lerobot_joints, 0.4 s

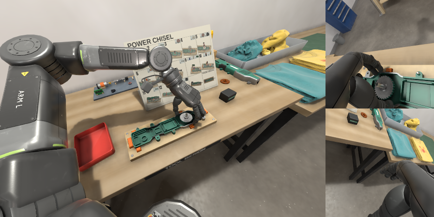R joints 134 87 -68 126 -72 99 -150, 332 -336 204, 0 0 -100, 97 26 0, 96, tips 15 -12 123, 21 106 124, 4 106 125, -13 107 122, -28 104 102. L joints -44 132 60 109 138 -52 -52, 444 120 49, 2 0 -100, 5 100 0, 62, tips 15 -8 124, 24 -85 125, 7 -85 125, -10 -42 64, -21 -39 57. Torso joints 161. Base. Head 29 35. Camera 168 41 380, 59 39 -71, 47 -88 -10
{"right_j1.pos": 133.5, "right_j2.pos": 86.9, "right_j3.pos": -67.5, "right_j4.pos": 125.5, "right_j5.pos": -72.1, "right_j6.pos": 99.4, "right_j7.pos": -150.5, "right_grip.pos": 100, "right_thumb_x.pos": 15.0, "right_thumb_y.pos": -12.0, "right_thumb_z.pos": 123.1, "right_index_x.pos": 21.1, "right_index_y.pos": 105.7, "right_index_z.pos": 124.2, "right_middle_x.pos": 4.0, "right_middle_y.pos": 106.2, "right_middle_z.pos": 125.3, "right_ring_x.pos": -12.5, "right_ring_y.pos": 106.7, "right_ring_z.pos": 121.6, "right_little_x.pos": -28.2, "right_little_y.pos": 104.4, "right_little_z.pos": 102.2, "left_j1.pos": -44.4, "left_j2.pos": 132.5, "left_j3.pos": 59.6, "left_j4.pos": 108.8, "left_j5.pos": 138.1, "left_j6.pos": -52.4, "left_j7.pos": -51.7, "left_grip.pos": 64, "left_thumb_x.pos": 15.1, "left_thumb_y.pos": -8.1, "left_thumb_z.pos": 124.5, "left_index_x.pos": 23.9, "left_index_y.pos": -84.9, "left_index_z.pos": 125.4, "left_middle_x.pos": 6.8, "left_middle_y.pos": -84.9, "left_middle_z.pos": 125.5, "left_ring_x.pos": -9.8, "left_ring_y.pos": -41.6, "left_ring_z.pos": 64.1, "left_little_x.pos": -21.1, "left_little_y.pos": -38.9, "left_little_z.pos": 57.3, "t1.pos": 160.7, "forward.pos": 0.0, "left.pos": 0.0, "turn_left.pos": 0.0, "pan.pos": 28.6, "tilt.pos": 35.4}

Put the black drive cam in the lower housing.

{"right_j1.pos": 133.5, "right_j2.pos": 86.9, "right_j3.pos": -67.5, "right_j4.pos": 125.5, "right_j5.pos": -72.1, "right_j6.pos": 99.4, "right_j7.pos": -150.5, "right_grip.pos": 100, "right_thumb_x.pos": 14.9, "right_thumb_y.pos": -11.9, "right_thumb_z.pos": 123.1, "right_index_x.pos": 21.1, "right_index_y.pos": 105.6, "right_index_z.pos": 124.2, "right_middle_x.pos": 3.9, "right_middle_y.pos": 106.2, "right_middle_z.pos": 125.3, "right_ring_x.pos": -12.6, "right_ring_y.pos": 106.7, "right_ring_z.pos": 121.6, "right_little_x.pos": -28.2, "right_little_y.pos": 104.3, "right_little_z.pos": 102.2, "left_j1.pos": -43.3, "left_j2.pos": 132.3, "left_j3.pos": 60.1, "left_j4.pos": 108.5, "left_j5.pos": 138.8, "left_j6.pos": -53.7, "left_j7.pos": -51.4, "left_grip.pos": 65, "left_thumb_x.pos": 14.4, "left_thumb_y.pos": -7.8, "left_thumb_z.pos": 124.5, "left_index_x.pos": 23.9, "left_index_y.pos": -84.6, "left_index_z.pos": 125.4, "left_middle_x.pos": 6.7, "left_middle_y.pos": -85.1, "left_middle_z.pos": 125.5, "left_ring_x.pos": -9.7, "left_ring_y.pos": -40.2, "left_ring_z.pos": 65.7, "left_little_x.pos": -21.2, "left_little_y.pos": -38.9, "left_little_z.pos": 59.0, "t1.pos": 160.7, "forward.pos": -0.1, "left.pos": 0.0, "turn_left.pos": 0.0, "pan.pos": 28.5, "tilt.pos": 35.4}
